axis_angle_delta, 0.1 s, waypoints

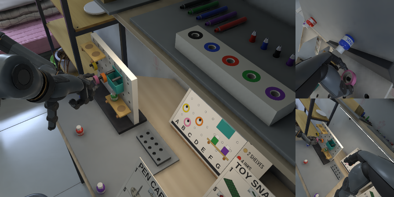R 491 -260 434, 0 0 -100, 87 50 0, 96, tips 17 -13 122, 29 105 124, 6 107 125, -13 40 67. L 648 188 96, 100 9 -1, -8 94 34, 24, tips 18 -18 123, 26 -72 125, 6 -45 63, -14 -43 56. Camera 476 -727 921, 30 62 -73, 90 -44 0

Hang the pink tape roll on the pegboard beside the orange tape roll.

right position: 0.0 0.1 0.0; gripper: 9.5; thumb: 0.0 0.0 0.0; index: 0.1 0.2 -0.1; middle: 0.0 0.0 0.0; ring: 0.0 0.0 0.0
left position: 1.7 0.2 -0.2; rotation: 0.03 0.93 0.36 0.3; gripper: 0.8; thumb: 0.1 -1.3 -0.2; index: -0.1 1.3 -0.3; middle: 0.0 0.0 0.0; ring: 0.0 0.0 0.0
